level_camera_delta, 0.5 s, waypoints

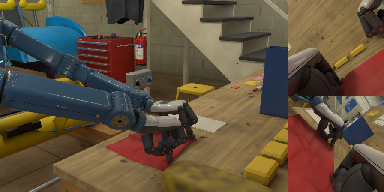R 81 466 890, 35 94 3, 67 -27 69, 0, tips 30 63 114, 24 67 177, 9 62 106, -14 57 94, -32 55 85. L 179 472 1074, 58 74 -32, -63 67 40, 0, tips 30 -63 114, 24 -71 178, 9 -62 105, -14 -57 94, -31 -55 85. Camera 1345, 0 28 96, 100 1 0

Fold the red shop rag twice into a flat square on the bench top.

R488502475500500500500t500500500i500499500m500500500r500500500l500500500 L501507501501500500500t501499501i499498500m500500501r500500500l500501500
